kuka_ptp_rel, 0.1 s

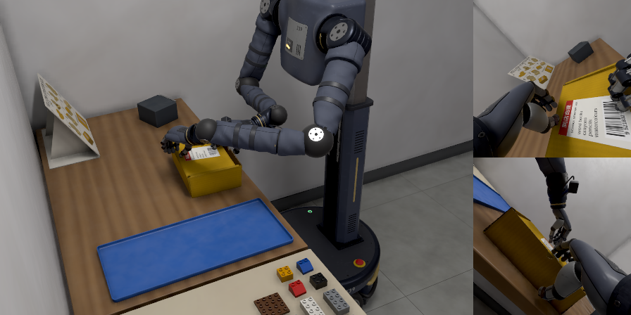R joints 19 14 -84 107 121 86 -109, 410 35 854, 68 -12 -73, 73 18 65, 77, tips 15 3 124, 21 96 125, 4 94 125, -13 91 121, -27 92 108. L joints 44 33 -53 87 89 -44 -45, 569 42 898, 14 -36 -92, -33 86 -38, 13, tips 14 -34 124, 21 -62 126, 4 -62 126, -12 -63 122, -28 -65 109. Torso joints 728. Base. Camera 941 1440 1733, -32 -79 -52, -91 41 -5

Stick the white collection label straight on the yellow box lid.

R: PTP_REL {A1 0.43, A2 0.30, A3 -0.49, A4 0.21, A5 0.29, A6 0.39, A7 0.32}
R: GRIP(61.8)
R: SET_index({index_x 0.0, index_y -1.9, index_z -0.5})
R: SET_middle({middle_x 0.3, middle_y -1.6, middle_z 0.0})
L: GRIP(30.5)
